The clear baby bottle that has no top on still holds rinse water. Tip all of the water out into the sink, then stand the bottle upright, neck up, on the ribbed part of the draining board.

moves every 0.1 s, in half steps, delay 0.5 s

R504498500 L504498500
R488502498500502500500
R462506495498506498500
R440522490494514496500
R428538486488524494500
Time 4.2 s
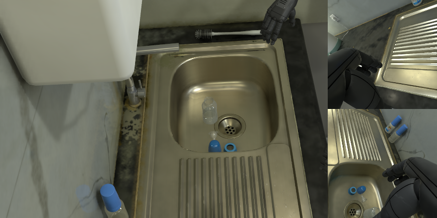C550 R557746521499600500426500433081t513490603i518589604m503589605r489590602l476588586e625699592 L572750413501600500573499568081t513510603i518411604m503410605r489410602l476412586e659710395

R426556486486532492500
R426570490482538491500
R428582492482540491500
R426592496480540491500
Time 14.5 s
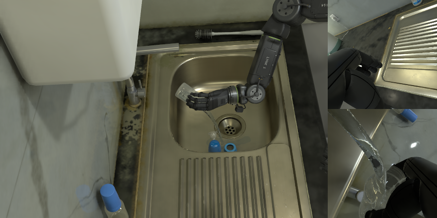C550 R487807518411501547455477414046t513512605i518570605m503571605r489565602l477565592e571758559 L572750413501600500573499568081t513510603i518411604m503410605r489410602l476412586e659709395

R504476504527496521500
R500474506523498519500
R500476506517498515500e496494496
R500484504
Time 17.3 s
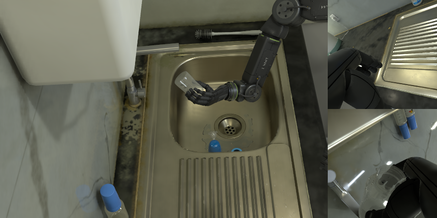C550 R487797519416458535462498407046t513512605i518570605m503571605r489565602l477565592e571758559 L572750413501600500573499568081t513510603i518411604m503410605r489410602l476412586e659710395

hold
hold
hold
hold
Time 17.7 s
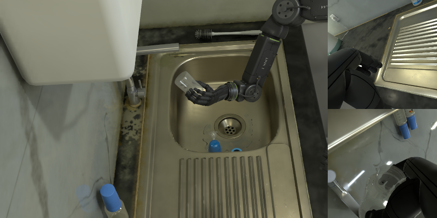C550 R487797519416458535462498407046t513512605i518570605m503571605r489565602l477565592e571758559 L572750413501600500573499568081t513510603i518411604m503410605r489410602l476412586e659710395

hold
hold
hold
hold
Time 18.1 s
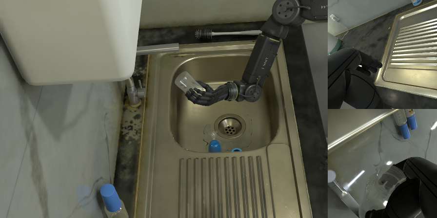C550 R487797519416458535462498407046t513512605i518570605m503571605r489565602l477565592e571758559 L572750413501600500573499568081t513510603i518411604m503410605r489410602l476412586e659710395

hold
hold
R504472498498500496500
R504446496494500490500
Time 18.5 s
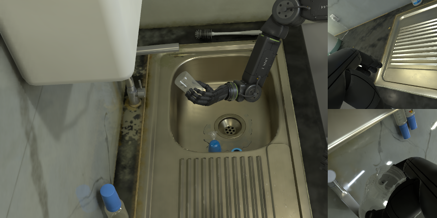C550 R487797519416458535462498407046t513512605i518570605m503571605r489565602l477565592e571758559 L572750413501600500573499568081t513510603i518411604m503410605r489410602l476412586e659710395

R506428494485500480500
R508428490479500475500t501536488i498477495m502486497
R510432486473500469500
R511436480471500465500
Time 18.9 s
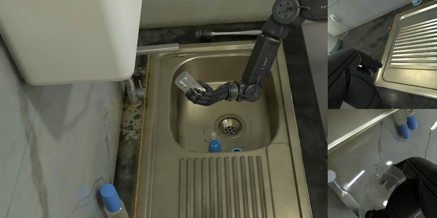C550 R487796519416459535462498407046t513512605i518570605m503571605r489565602l477565592e571757559 L572750413501600500573499568081t513510603i518411604m503410605r489410602l476412586e659710395

R513440476471500463500
R515442472471498463500
R517446469471498463500
R517450465469496463500
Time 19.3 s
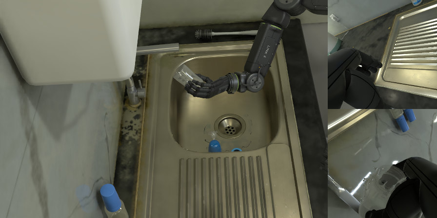C550 R487785517411475539461494408046t512512605i517569605m504571605r489565602l477565592e573749567 L572750413501600500573499568081t513510603i518411604m503410605r489410602l476412586e659710395

R519454461469498463500
R519458457469498463500
R519462455469498463500
R521466453469496463500
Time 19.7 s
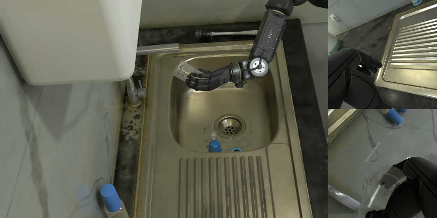C550 R489776513409503541459487410046t512512605i517569605m504571605r489565602l477565592e576743572 L572750413501600500573499568081t513510603i518411604m503410605r489410602l476412586e659710395

R522470449469498463500
R524474447469498463500
R524480443469498463500
R524484441469498463500
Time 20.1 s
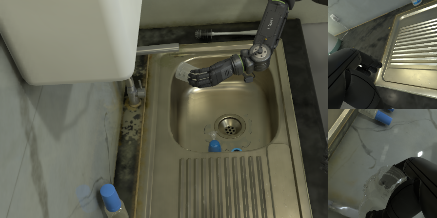C550 R492770506412530537456480412046t512512605i517569605m504571605r489565602l477565592e576740573 L572750413501600500573499568081t513510603i518411604m503410605r489410602l476412586e659710395

R524486439469498463500t503537488i499479496
R526492437469498463500e479492469
R526496437469500463500
R526502435469500463500
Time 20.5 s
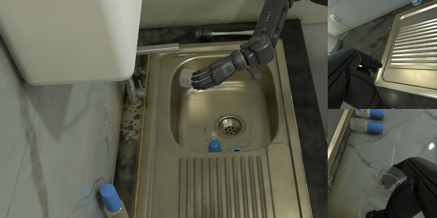C550 R495767498420552529453475416046t512512605i517569605m504571605r489565602l477565592e575740571 L572750413501600500573499568081t513510603i518411604m503410605r489410602l476412586e659710395

R526506431471502463500
R526510431471502463500
R528516431471504463500
R528520433471504463500t504537488m500486498
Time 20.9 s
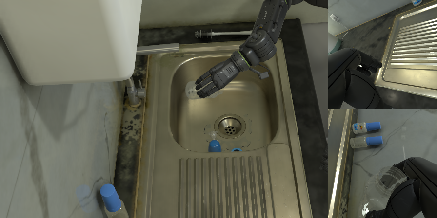C550 R500766485436575515446471421046t512512605i517569605m504571605r489565602l477565592e571738566 L572750413501600500574499568081t513510603i518411604m503410605r489410602l476412586e659709395

R528524433471506463500
R528528433471506461500
R526532433473508461500e483510455
R524538435475510461500
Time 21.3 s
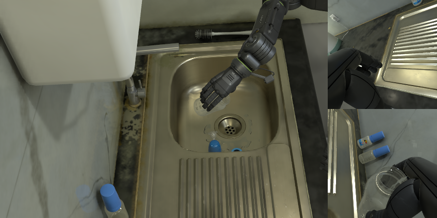C550 R504769473455589501438470427046t512512605i517569605m504571605r489565602l477565592e568739559 L572750413501600500573499568081t513510603i518411604m503410605r489410602l476412586e659709395

R522540439477512461500
R522542443477514461500
R520544449479514463500
R519546455481514465500
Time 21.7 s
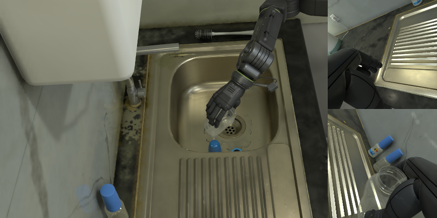C550 R509773463474596489430473433046t513512605i517569605m504570606r489564602l477565592e565741554 L572750413501600500573499568081t513510603i518411604m503410605r489410602l476412586e659709395

R517548461485514468500
R515550466489514472500
R513554470493510480500
R511554474496506488500
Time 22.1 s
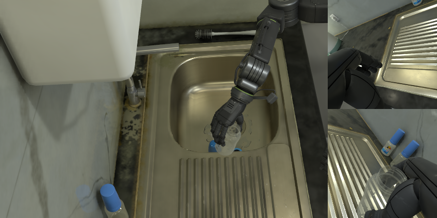C550 R513782450499597474419484443046t513512605i516569605m504570606r489564602l477565592e563744544 L572750413501600500573499568081t513510603i518411604m503410605r489410602l476412586e659710396

R509550482
R508542490
R506526498
hold
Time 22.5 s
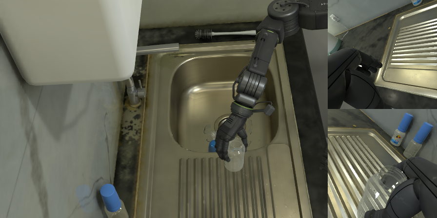C550 R516790444513593467413495450046t513512605i516569605m504570606r489564602l477565592e562749539 L572750413501600500573499568081t513510603i518411604m503410605r489410602l476412586e659710396

R504502500t501537487i500479496m500487497r501496500
hold
hold
hold
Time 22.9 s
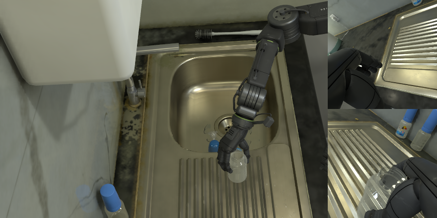C550 R517798441515593466413497451046t513512605i516569605m504570606r489564602l477565592e562752536 L572750413501600500573499568081t513510603i518411604m503410605r489410602l476412586e659710396

R504502500
R504506500
R504508500
R502508500
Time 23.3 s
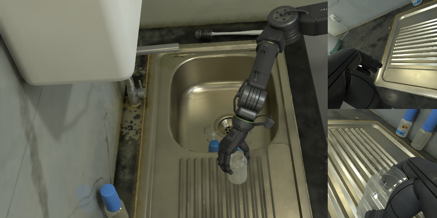C550 R517799441515593466413496451045t513512604i517569605m503570606r489565602l477565592e562752536 L572750413501600500573499568081t513510603i518411604m503410605r489410602l476412586e659710396

R502508500
R502510500
R504496500
hold
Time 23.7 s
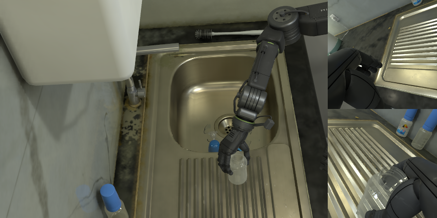C550 R517800441515593466413496451045t513512604i517569605m503570606r489565602l477565592e562753536 L572750413501600500573499568081t513510603i518411604m503410605r489410602l476412586e659710396

hold
R502498500
hold
hold
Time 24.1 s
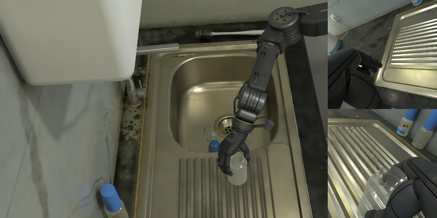C550 R517801441515593466413496451045t513512604i517569605m503570605r489565602l477565592e562753536 L573750413501600500573499568081t513510603i518411604m503410605r489410602l476412586e659710396

Rt500521496i500488499m500492499r501497500
Rt500502500i500499500m500499500r500499500
Rt500499500i500501500m500501500r500501500l500501500
R504496500t500499500i500502500m500502500r500502500l500502500
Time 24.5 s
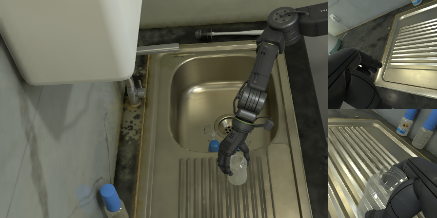C550 R517801441515593466413496451045t513512604i517569605m503570605r489565602l477565592e562753536 L572750413501600500573499568081t513510603i518411604m503410605r489410602l476412586e659710396

Rt500499500i500502500m500502500r500503500l500503500
Rt500499500i500502500m500503500r500503500l500504500
Rt500491499i500507500m500507500r500509500l500511499
Rt500488500i500512500m500512500r500514500l500513498
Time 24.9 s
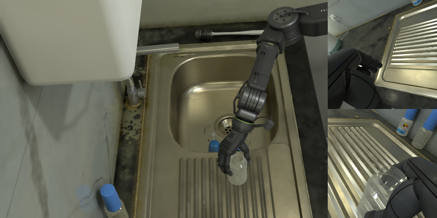C550 R517800441515593466413496451049t513509604i517570605m503571606r489565602l477565592e562753536 L572750413501600500573499568081t513510603i518411604m503410605r489410602l476412586e659710396

Rt500486500i500513500m500514500r500514499l500513496
Rm500508499r500510499
Rt500497500i500502500m500502499l500504498
Ri500499501m500498500
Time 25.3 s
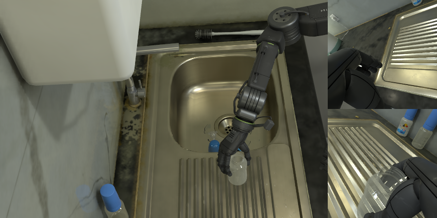C550 R517800441515593466413496451053t513508604i517573605m503574606r489568602l477569592e562753536 L572750413501600500573499568081t513510603i518411604m503410605r489410602l476412586e659710396

Rm500498500
hold
hold
R502498502
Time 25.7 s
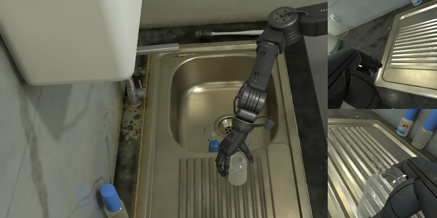C550 R517800441515593466413496451081t513493604i518587605m503587605r489585602l476584588e562753536 L572750413501600500573499568081t513510603i518411604m503410605r489410602l476412586e659710396

R502492504
R500482508
R496468514
R493454520
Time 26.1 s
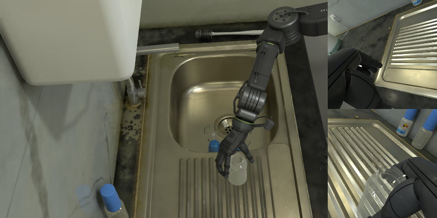C550 R517800441515593466413496451079t513493604i518585605m503585605r489585602l476585587e562753536 L572750413501600500573499568081t513510603i518411604m503410605r489410602l476412586e659710396

R489440526
R487426530
R487420532
R487420532
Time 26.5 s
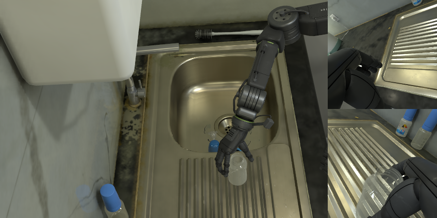C550 R517799442515593466413496451079t513493604i518585605m503585605r489585602l476585587e562753536 L572750413501600500573499568081t513510603i518411604m503410605r489410602l476412586e659710396

R487428530
R489434526
R491450522
R496468512
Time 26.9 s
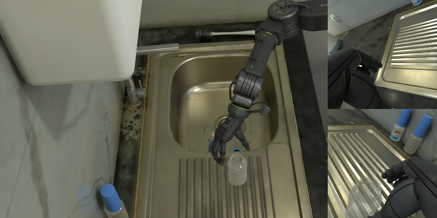C550 R514787447515593466413496452079t513493604i518585605m503585605r489585602l476585587e562748541 L572750413501600500573499568081t513510603i518411604m503410605r489410602l476412586e659710396

hold
hold
hold
hold
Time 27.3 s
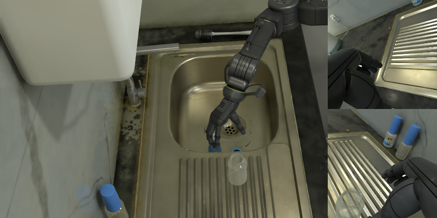C550 R511776452515593466413496451079t513493604i518585605m503585605r489585602l476585587e563744544 L572750413501600500573499568081t513510603i518411604m503410605r489410602l476412586e659710395

hold
hold
hold
hold
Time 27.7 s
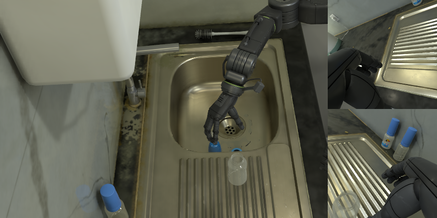C550 R511774453515593466413496451079t513493604i518585605m503585605r489585602l476585587e563744544 L572750413501600500573499568081t513510603i518411604m503410605r489410602l476412586e659710395

hold
hold
hold
hold
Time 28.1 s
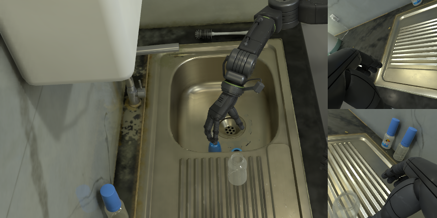C550 R511774453515593466413496451079t513493604i518585605m503585605r489585602l476585587e563744544 L572750413501600500573499568081t513510603i518411604m503410605r489410602l476412586e659710395

hold
hold
hold
hold
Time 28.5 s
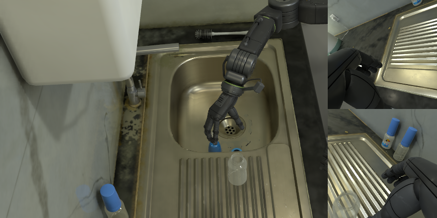C550 R511774453515593466413496451079t513493604i518585605m503585605r489585602l476585587e563744544 L572750413501600500573499568081t513510603i518411604m503410605r489410602l476412586e659710395

hold
hold
hold
hold
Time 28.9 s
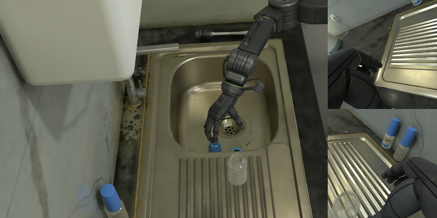C550 R511774453515593466413496451079t513493604i518585605m503585605r489585602l476585587e563744544 L572750413501600500573499568081t513510603i518411604m503410605r489410602l476412586e659710395

done
